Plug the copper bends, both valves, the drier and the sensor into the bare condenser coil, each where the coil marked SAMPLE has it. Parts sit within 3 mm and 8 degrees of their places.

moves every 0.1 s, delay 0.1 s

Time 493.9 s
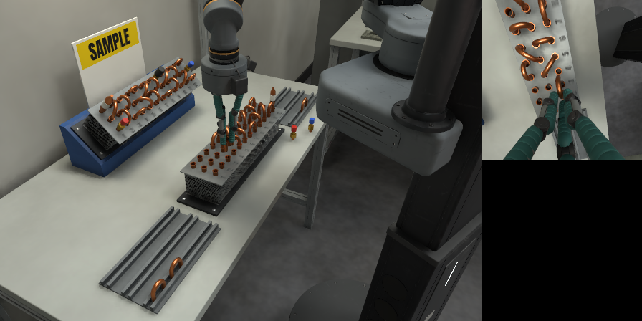C537 R489629444500600499600500505012e519505451

hold
R500501500
hold
hold
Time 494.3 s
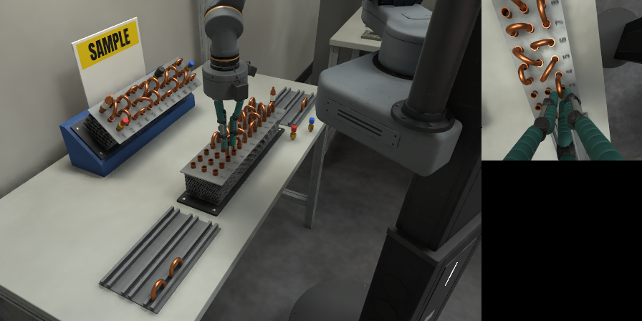C537 R489633445500600500600500505012e518507451

R500501500501500499500
R501504500502500498500
R501505500503500498500
R501505500
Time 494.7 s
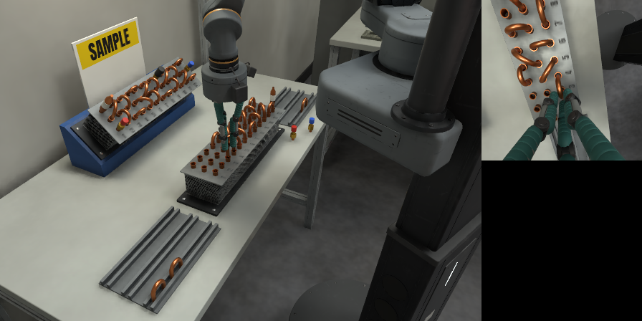C537 R490633445502600501600498505012e517508450

R501506500
R500506500
R500505500
R500505500
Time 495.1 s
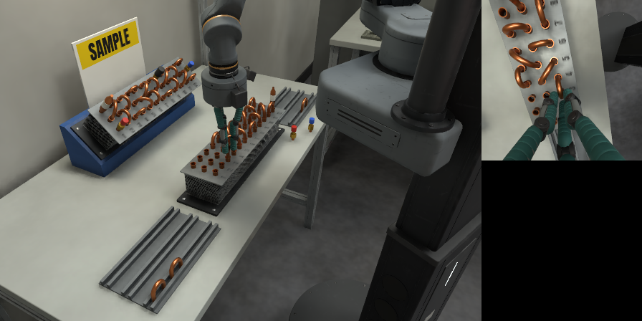C537 R490636445502600503600498505012e516510449

R500504500
hold
hold
R500501500500500500514
R500501500500500500507
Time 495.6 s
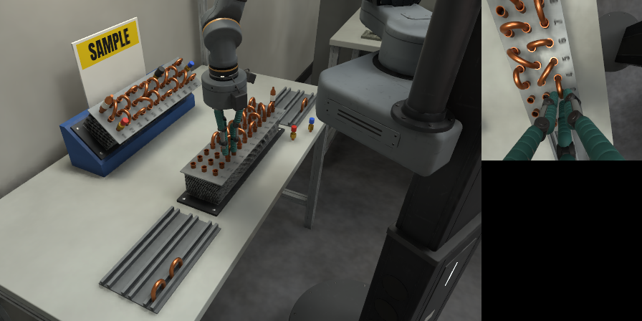C537 R490637445502600503600498505012e515511449

hold
hold
R500499500
R500493500
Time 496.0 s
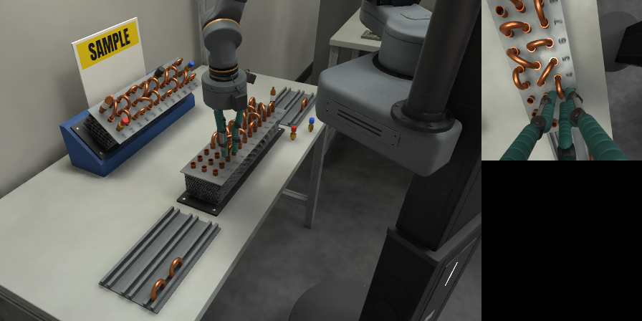C537 R490638445502600503600498505019e515511449

R500486500
R498483495e508491498
R495485487
R489492473
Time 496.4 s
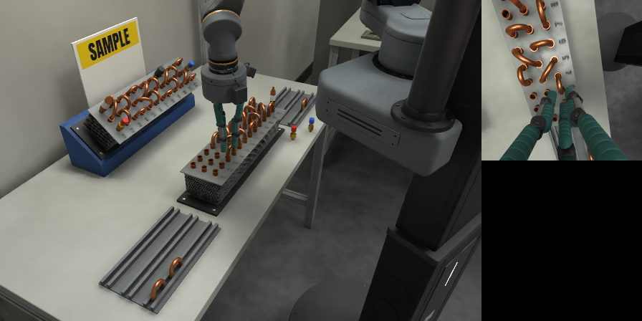C537 R489632444502600503600498505019e517508449

R483498461500500500512
R479501454
R479502452499499500500
R480501452
